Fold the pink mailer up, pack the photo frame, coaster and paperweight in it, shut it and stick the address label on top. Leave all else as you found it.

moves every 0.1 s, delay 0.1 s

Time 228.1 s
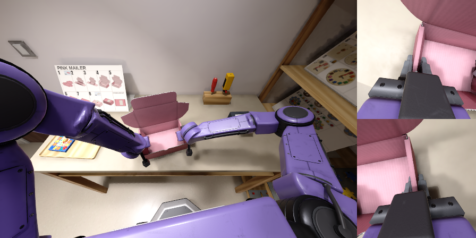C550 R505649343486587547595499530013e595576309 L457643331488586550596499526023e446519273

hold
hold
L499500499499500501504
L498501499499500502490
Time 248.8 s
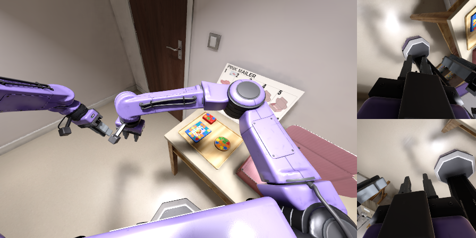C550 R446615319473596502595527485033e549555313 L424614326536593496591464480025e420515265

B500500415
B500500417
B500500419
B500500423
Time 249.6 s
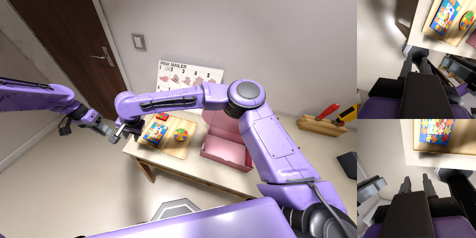C550 R446615319473596502595527485033e548555313 L424614326536593496591464480025e419515265

R499500499 B500500451
B500500459
B500500466
L499500499 B500500474
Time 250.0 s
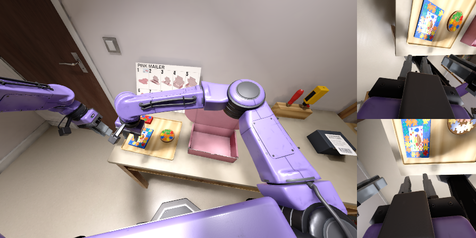C550 R446615319473596502595527485033e547555314 L423614326536593496591464480025e418515264

B500500482
R499500499 L499500499 B500500491
hold
hold
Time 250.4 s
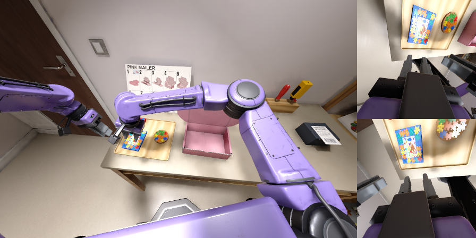C550 R446615319473596502595527485033e546555314 L423614326536593496591464480025e418515263

hold
hold
R501501501 L501501501
R501506505 L502507506
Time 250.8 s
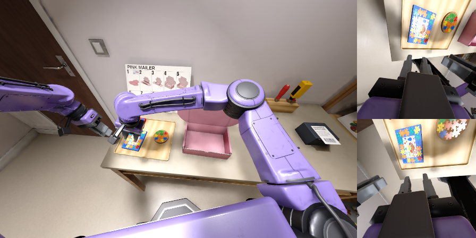C550 R446615319473596502595527485033e546555314 L423614326536593496591464480025e418515263

R501513511500501500500 L504514511500501500500
R502521517 L507521518500502500500
R502527521499502500500e500518504 L510526522499502500500
R501531522499502501500 L511530523499502500500
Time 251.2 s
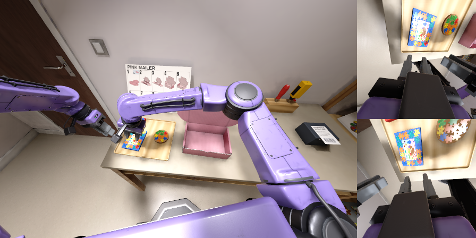C550 R446620324473596502595527485033e546559315 L425619331536593495591464478025e418520270

R499533522500503501500 L511533521500502500500
R499534519e496521501 L509535517500502500500
R499534516500502500500 L507536513500502500500
R500534513 L505535511
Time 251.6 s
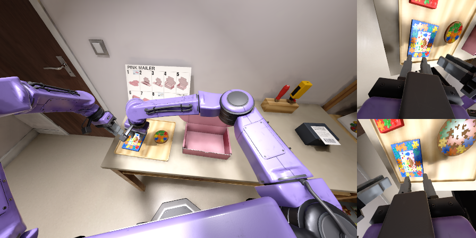C550 R446633331472596502594527482033e544567316 L429631338536593493590464476025e418530279

R500531510e497520501 L504532509
R500527506 L503528506
R499522503 L502523504
R500517502 L501517502
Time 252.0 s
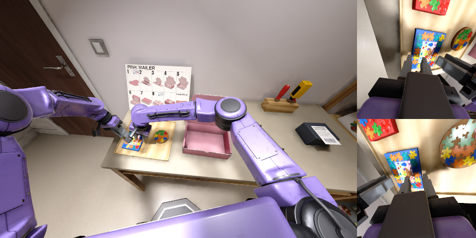C550 R446645335473596502594527481033e542574315 L430644341536593492590463476025e418538284

R501512501 L500511501
L500506500
hold
hold
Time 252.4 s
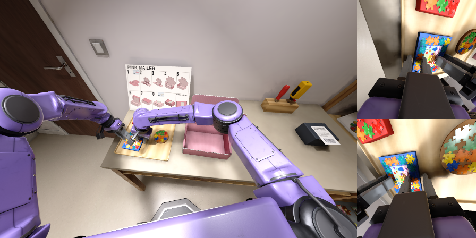C550 R446649335472596502594527481033e542576315 L430648341536593493590464475025e418540286

hold
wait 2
L501499500
hold
R500500500
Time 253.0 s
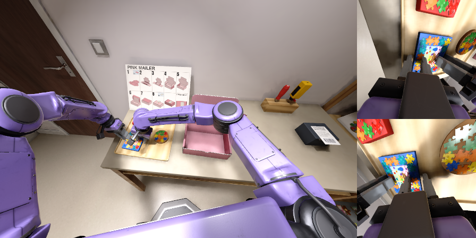C550 R446649335472596502594527481033e542576315 L431648341536593493590464476025e418540286

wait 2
L501500501
R500501500 L501501501
hold
R500502501 L500502500
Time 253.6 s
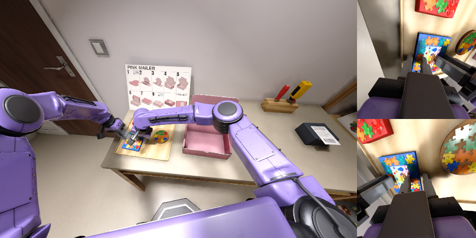C550 R446649335472596502594527481033e542576315 L431648341536593493590464476025e418540286

L500502500
R500501501 L500502500
R500501501
R501501501 L501501500
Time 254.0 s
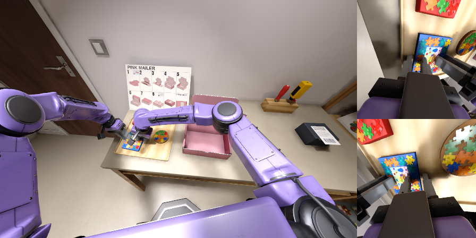C550 R446649336472596502594527481033e542576315 L431648342536593493590464475025e418541286

R501502501 L501502500
R501502501
R500502501 L501502501
R500503502
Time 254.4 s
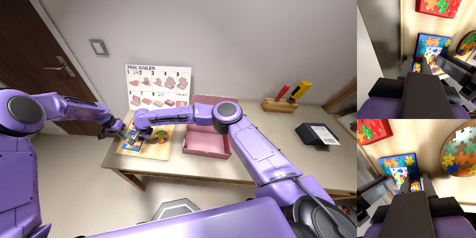C550 R446650336472596502594528481033e542576316 L431649342535593493590464475025e418541287

R500500501 L500500500
hold
hold
hold
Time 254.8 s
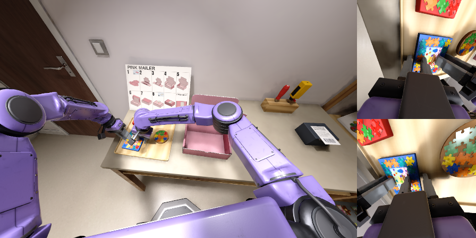C550 R446650336472596502594528481033e542576315 L431649342536593493590464476025e418541286

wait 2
R499500499 L502500501
R497499499 L503500501
R496498499 L504499502
R496498500 L503499501
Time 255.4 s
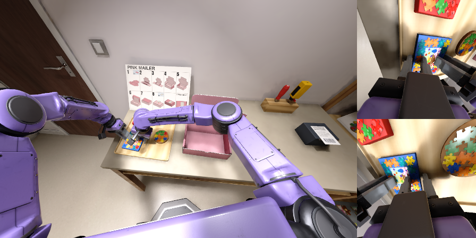C550 R445649336472596502594527481033e541576315 L432649342536593493590464476025e418541286

hold
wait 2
L500500500
R498500500 L502500500
R497500501 L503500500
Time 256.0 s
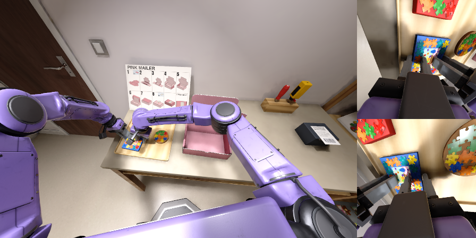C550 R445649336472596502594527481033e540576315 L432648342536593493590464476025e418541286

R496500501 L504500499
R496500501 L504500499
R495500501 L505500498500500500500
hold
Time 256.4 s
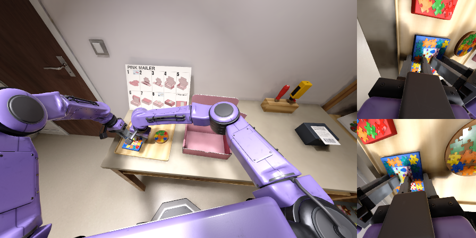C550 R444649336473596502594527481036e539576315 L433648342535594493590465476028e419540286

R497500500
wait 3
R497499500
R496497500 L505498499
R496495501 L505496499
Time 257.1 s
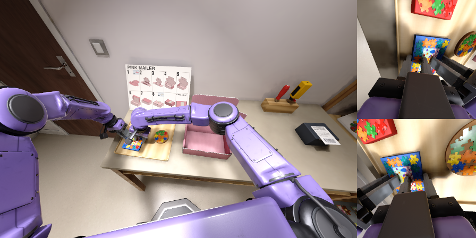C550 R444649336474597502595526481036e539576314 L433648342534594494591465476028e419540286

R496492501 L505493498
R496489500 L505491498
R496487500 L506488498
R496486500 L506487498
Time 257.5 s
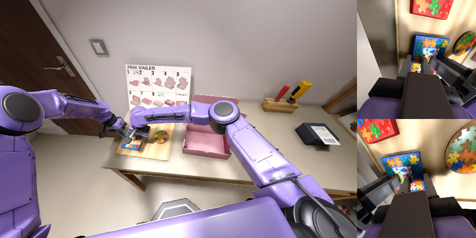C550 R444646336474597502595526481036e539574314 L433645342534594494591466476028e420537285

R496485500 L506487498
R496487500501500502507 L505490498
L505494498
hold
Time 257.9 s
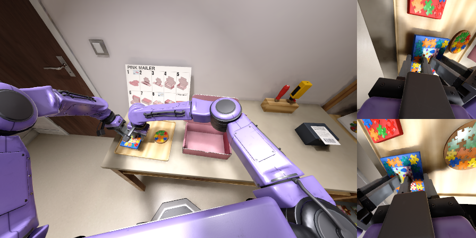C550 R444642336474597502595526481036e539571315 L433641342534594494591466476028e420535284

hold
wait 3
R497498500 L506500498
R497497500 L508499498
R499495500 L510498498
